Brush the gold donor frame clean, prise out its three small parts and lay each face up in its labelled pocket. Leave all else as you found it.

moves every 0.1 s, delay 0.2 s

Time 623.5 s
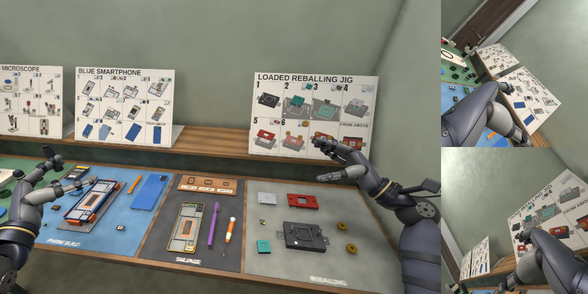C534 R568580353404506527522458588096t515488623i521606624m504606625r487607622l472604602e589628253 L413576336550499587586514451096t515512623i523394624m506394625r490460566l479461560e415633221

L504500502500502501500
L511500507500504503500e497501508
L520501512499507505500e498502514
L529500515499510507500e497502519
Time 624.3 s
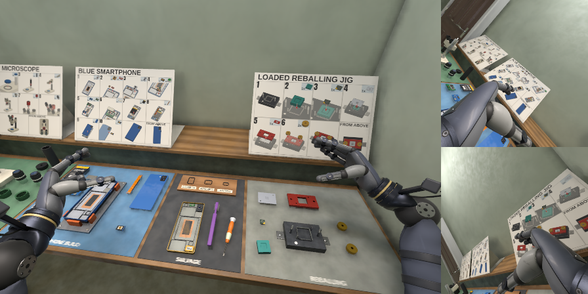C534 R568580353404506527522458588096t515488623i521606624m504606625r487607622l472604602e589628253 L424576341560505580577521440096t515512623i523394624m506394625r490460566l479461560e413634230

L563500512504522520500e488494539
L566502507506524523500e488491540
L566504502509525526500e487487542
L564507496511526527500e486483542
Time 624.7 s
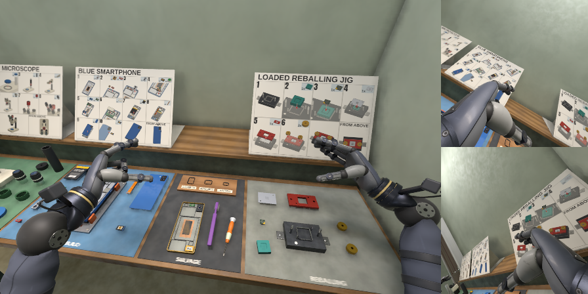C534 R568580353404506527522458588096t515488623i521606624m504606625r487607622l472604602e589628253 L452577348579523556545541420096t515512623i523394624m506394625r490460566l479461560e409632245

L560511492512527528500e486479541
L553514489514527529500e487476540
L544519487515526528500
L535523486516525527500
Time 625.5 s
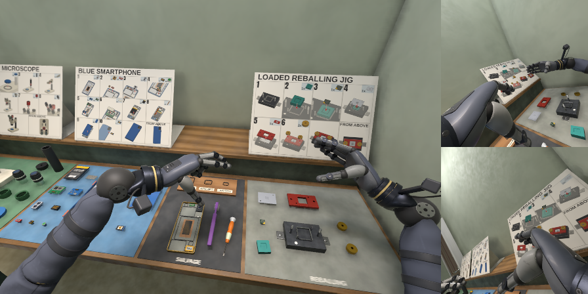C534 R568580353404506527522458588096t515488623i521606624m504606625r487607622l472604602e589628253 L496592340564575516439562450096t515512623i523394624m506394625r490460566l479461560e398613279

L496522495511519516500e489472515
L492519497510516514500e490474511
L490517499509514512500e491478508
L490514500507512509500e492481506
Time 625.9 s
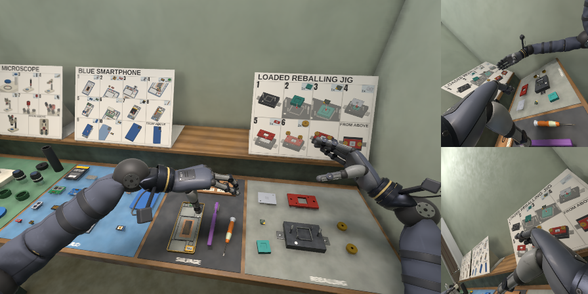C534 R568580353404506527522458588096t515488623i521606624m504606625r487607622l472604602e589628253 L497603337544588516413546486096t515512623i523394624m506394625r490460566l479461560e393600287

L490511501505510507500e494484505
L491508501504507506500e495487503
L493505500503505504500e497491502
L496503500501503502500e498495501
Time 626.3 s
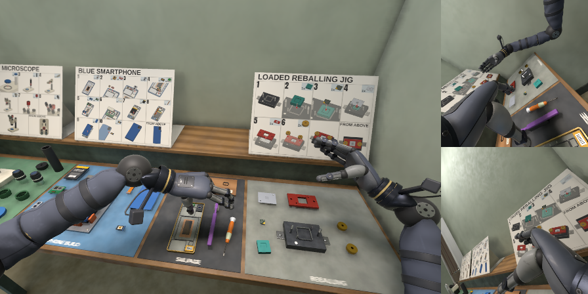C534 R568580353404506527522458588096t515488623i521606624m504606625r487607622l472604602e589628253 L493609337535592519406534506096t515512623i523394624m506394625r490460566l479461560e390592290

hold
hold
hold
L501503501499500502500t500493501i500511501m500507500
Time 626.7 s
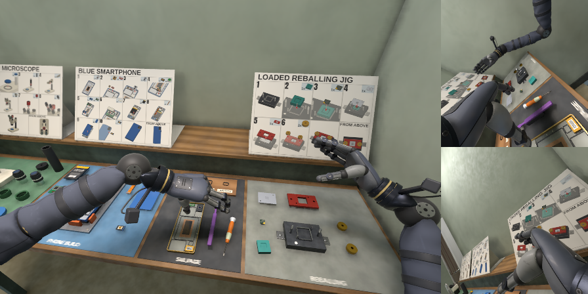C534 R568580353404506527522458588096t515488623i521606624m504606625r487607622l472604602e589628253 L490611337531593520405529513096t515512623i523394624m506394625r490460566l479461560e389589291

L502507502497501504500t500488501i500515501m500512500
L504512503494501507500t500488501i501513500m500512500
L506517504491501510500t500488500i501511500m500512500
L506520505490502511500t500487500i500512500m500512500
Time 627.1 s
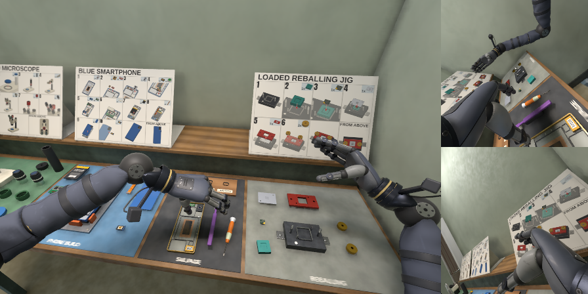C534 R568580353404506527522458588096t515488623i521606624m504606625r487607622l472604602e589628253 L491613338529594519405527513093t515508624i523402626m506398625r490460566l479461560e390589292

L505519506490502511500t500487500i500512500m500512500
L504514505493501508500t500488500i500512500m500512500
L502508503496501505500t500489500i500512500m500512500
L501503501498500503500t500490500i500505500m500512500
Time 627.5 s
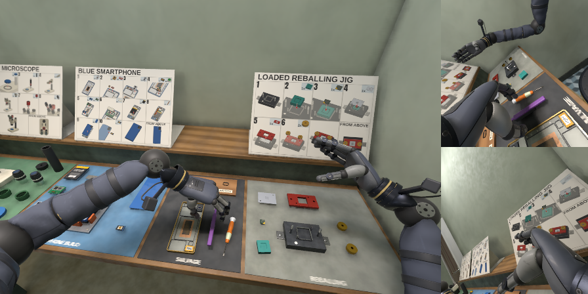C534 R568580353404506527522458588096t515488623i521606624m504606625r487607622l472604602e589628253 L492621339514599503402513513057t515490624i524420625m506416625r490460566l479461560e399590300

Lt500492500i500504500m500505500
L500500500t500497500m500504500
Lt500501500i500501500m500501500
Lt500496499i500503499m500504499l500500499
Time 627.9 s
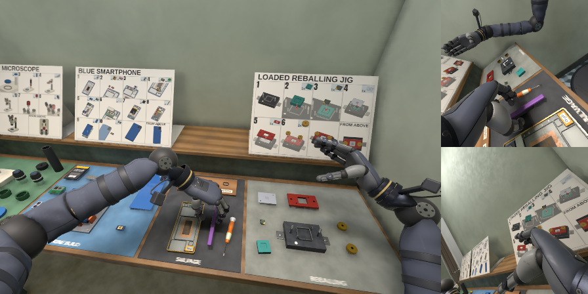C534 R568580353404506527522458588096t515488623i521606624m504606625r487607622l472604602e589628253 L493624340508600499401508512033t515477624i524430625m506430625r490460566l479461560e402590302

Lt500498500i500501500m500501500l500501500
Lt500494499i499503499m500502499r500500499l500500499
Lt500500501i500499500m500499500r500500501l500500501
Lt500501500r500500501
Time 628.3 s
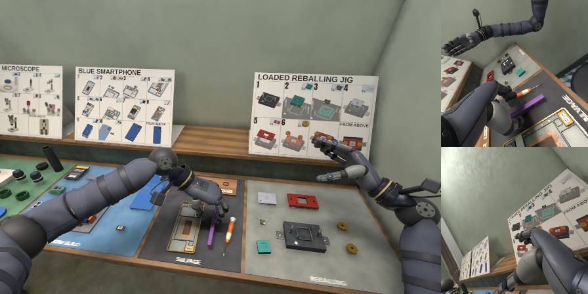C534 R568580353404506527522458588096t515488623i521606624m504606625r487607622l472604602e589628253 L493624340508600499401509512027t515474624i524433625m506433625r490460566l479461559e402590302

hold
Lt500501500
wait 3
L503505502
L507510503
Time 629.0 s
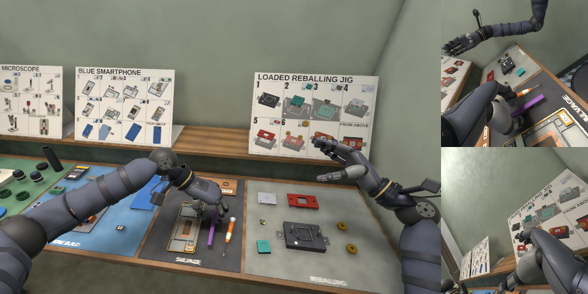C534 R568580353404506527522458588096t515488623i521606624m504606625r487607622l472604602e589628253 L493624340509600499401509512028t515475624i524432625m506432625r490460567l479461560e402590302

L506513502
L502513500
L500508499
hold
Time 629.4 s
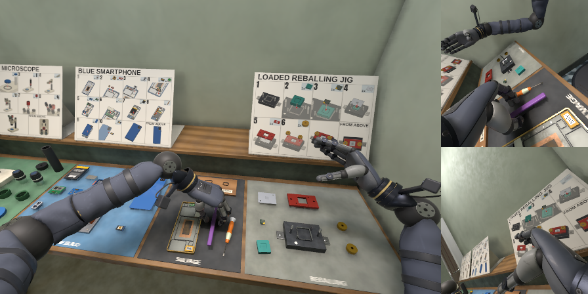C534 R568580353404506527522458588096t515488623i521606624m504606625r487607622l472604602e589628253 L495628341508600499401509512028t515475624i524432625m506432625r490460567l479461560e404592302

hold
L501500500t500496500i500503500m500503500
Lt500495500m500504500
L500500500t500495500i500504500m500504500
Lt500495500i500504500m501504500
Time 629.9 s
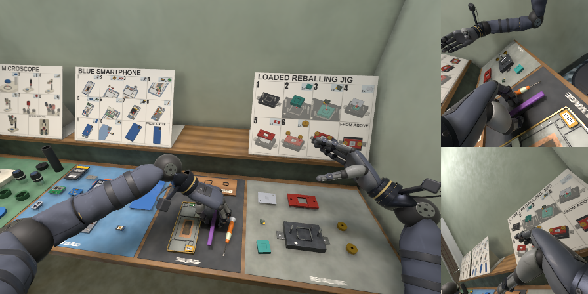C534 R568580353404506527522458588096t515488623i521606624m504606625r487607622l472604602e589628253 L495630341508600499401509512027t515474624i524432625m506432625r490460567l479461560e404593302

Lt500496500m501504500
Lt500496500i500504500m500504500
Lt500496500i500504500m500504500
Lt500496500i500504500m500504500
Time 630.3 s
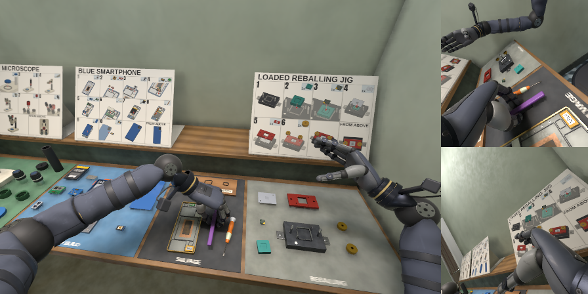C534 R568580353404506527522458588096t515488623i521606624m504606625r487607622l472604602e589628253 L495630341509600499401509512015t515468624i524437625m507438625r490460567l479461560e404593302

Lt500499500i500504500m500502500
Lt500494498i499502499m500502499r500500499l500500499
Lt501484494i498506498m499507497r500500497l500500498
Lt503474489i498510496m499511495l501500497
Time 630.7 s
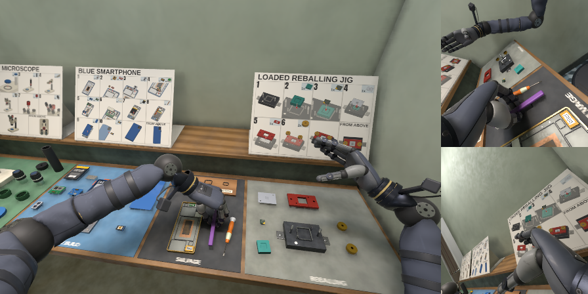C534 R568580353404506527522458588096t515488623i521606624m504606625r487607622l472604602e589628253 L495630341509600499401509512010t515466625i524441625m507441625r490460567l479461560e404593302

Lt503473488i498512495m499513494r500500497
Li498513495r500500497l501499497
L500499500r500500497
L499493500r500500497l500500498
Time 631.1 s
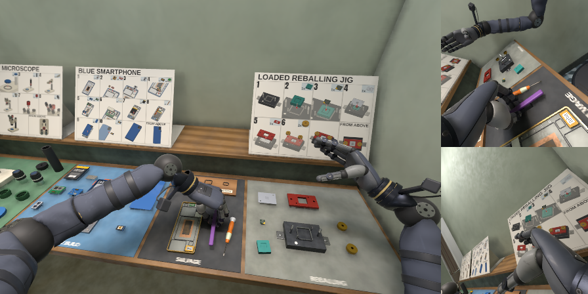C534 R568580353404506527522458588096t515488623i521606624m504606625r487607622l472604602e589628253 L495630341508600499401509512006t515463624i523441625m506442625r490460563l479461557e404593302

L497485500r500500497l500500498
L495482500
L494483500r500499497l500499498
L496490500
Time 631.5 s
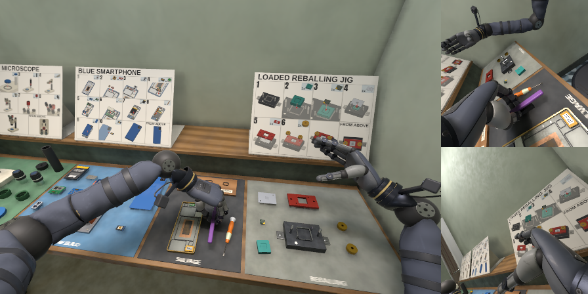C534 R568580353404506527522458588096t515488623i521606624m504606625r487607622l472604602e589628253 L495627341509600499401509512006t515463624i523441625m506442625r491460560l479460554e403591302

hold
Lm499513493r499499499l500499499
hold
L499499500
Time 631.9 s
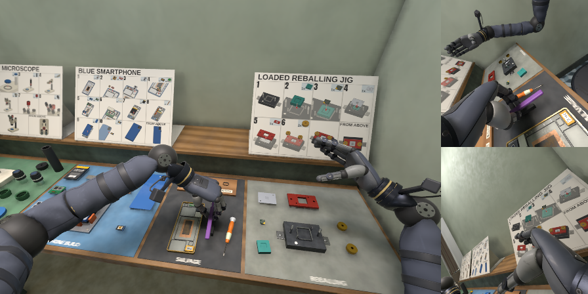C534 R568580353404506527522458588096t515488623i521606624m504606625r487607622l472604602e589628253 L493622341509600499401509512006t515463624i523441625m506442625r491459557l479459552e402589302

L494499497498500500500r500498499l500500499
L487499494495500501500
L476499488490501502500
L465499483486501502500e480493488
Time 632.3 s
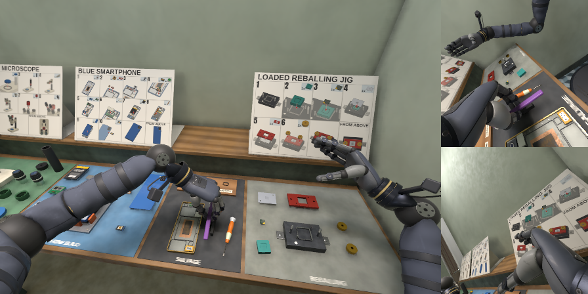C534 R568580353404506527522458588096t515488623i521606624m504606625r487607622l472604602e589628253 L491622340508600496401509512006t515463624i523441625m506442625r490458556l478458551e401589302

L460500483485500502500
L461503484485500503500
L473510490488501502500
L485515495492501501500
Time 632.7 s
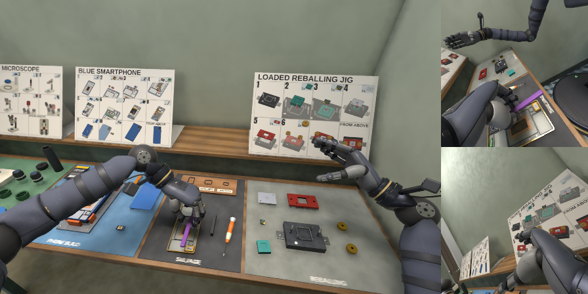C534 R568580353404506527522458588096t515488623i521606624m504606625r487607622l472604602e589628253 L476622333505597477401508511006t515463624i523441625m506442625r490457556l478459551e394587297

L493514491
L496508483498500501500
L496504475
L497502472
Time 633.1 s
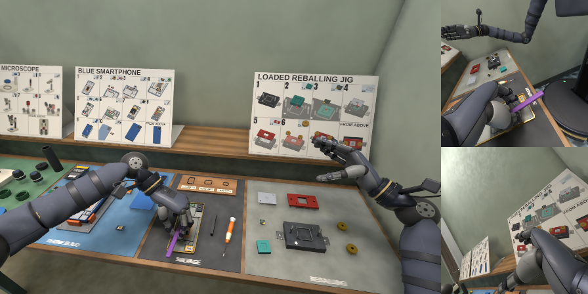C534 R568580353404506527522458588096t515488623i521606624m504606625r487607622l472604602e589628253 L469627328504594467401508511006t515463624i523441625m506442624r490457556l478459551e390588293

L498502476
L499501483
L501500495
L501500506
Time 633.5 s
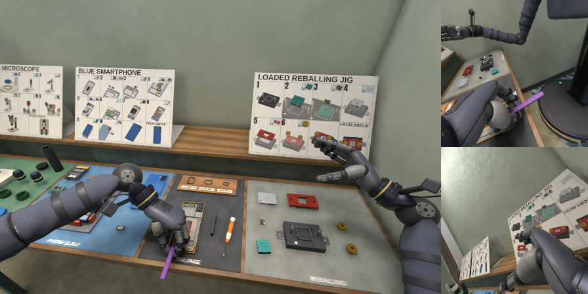C534 R568580353404506527522458588096t515488623i521606624m504606625r487607622l472604602e589628253 L468628317503594467401507511006t515463624i523441625m506442624r490457556l478459551e385588287

L502500516
L503499522e511500513
L503500524e512500514
L503502523e513502513
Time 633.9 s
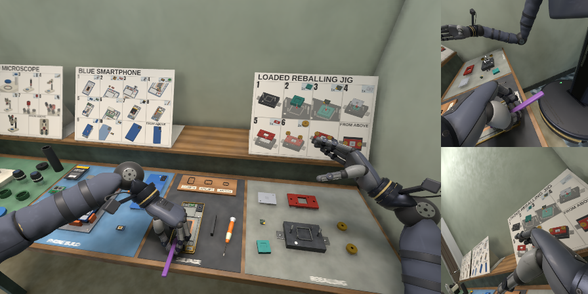C534 R568580353404506527522458588096t515488623i521606624m504606625r487607622l472604602e589628253 L469628321503594466401507511006t515463624i523441625m506442624r490457556l478459551e386588288

L503502518
L502500511
L501499502t502474489i498514495m499511495
L500499493
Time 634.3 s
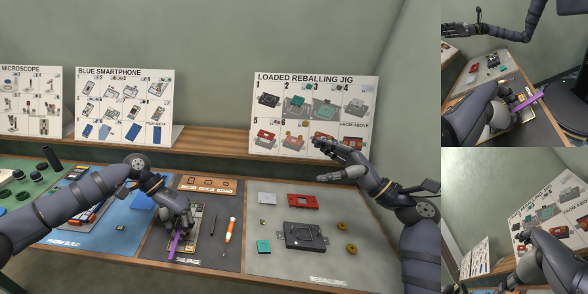C534 R568580353404506527522458588096t515488623i521606624m504606625r487607622l472604602e589628253 L470628330503594466401507511006t515463624i523441625m506442624r490457556l478459551e391588294

L499500484
L500501478
L500500475
L500500475
